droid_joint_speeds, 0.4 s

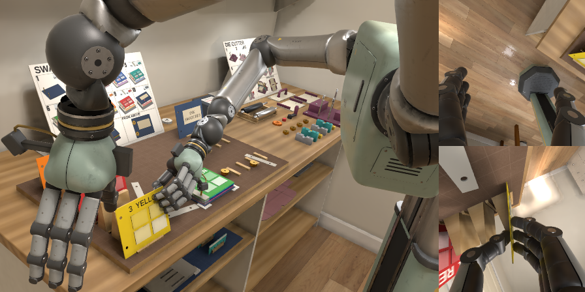R joints 76 44 -115 113 1 -2 -1, 489 45 94, 25 86 -44, -84 42 35, 0, tips 0 -8 144, 23 7 146, 0 8 146, -23 6 146. L joints -25 140 13 107 -54 36 -134, 494 403 269, 0 0 -100, 0 -100 0, 126, tips 0 76 145, 23 -74 147, 0 -74 147, -23 -74 147. Torso joints 733. Base. Camera 307 786 610, 9 -90 -43, -98 -16 14

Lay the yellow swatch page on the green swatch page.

[0.07, 0.17, 0.00, 0.13, -0.06, 0.04, 0.00, 1.00, 0.000, 0.000, 0.000, 0.000, 0.000, 0.000, 0.000, 0.000, 0.000, 0.000, 0.000, 0.000, 0.01, 0.00, 0.00, 0.01, 0.00, 0.00, 0.00, 0.00, 0.000, 0.000, 0.000, 0.000, 0.000, 0.000, 0.000, 0.000, 0.000, 0.000, 0.000, 0.000, 0.000, 0.000, 0.000, 0.000]
